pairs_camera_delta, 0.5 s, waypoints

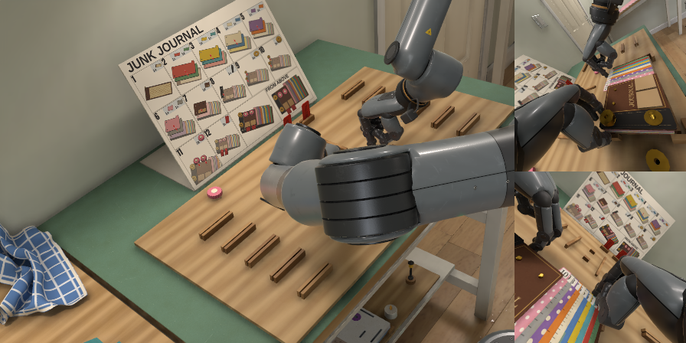R 245 -56 1226, 9 76 65, -77 -36 52, 0, tips 23 43 81, 24 49 124, 6 43 75, -13 40 67. L 141 35 1127, 20 73 65, -21 68 -70, 32, tips 16 -22 124, 26 -71 125, 6 -71 124, -13 -40 67. Base. Camera 1581, -14 -78 -61

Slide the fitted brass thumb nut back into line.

R: position x=+4 y=+2 z=-3 thumb thumb_x=+0 thumb_y=+2 thumb_z=-1 index index_x=+0 index_y=-2 index_z=+0 middle middle_x=+0 middle_y=+0 middle_z=+0 ring ring_x=+0 ring_y=+0 ring_z=+1 | L: position x=+4 y=+1 z=-4 rotation rx=+0.1 ry=+1.4 rz=+1.0 grip=-1 thumb thumb_x=+0 thumb_y=+0 thumb_z=+0 index index_x=+0 index_y=+1 index_z=+0 middle middle_x=+0 middle_y=+0 middle_z=+0 ring ring_x=+0 ring_y=+0 ring_z=+0 | base forward=+0 left=+0 turn_left=+0.0
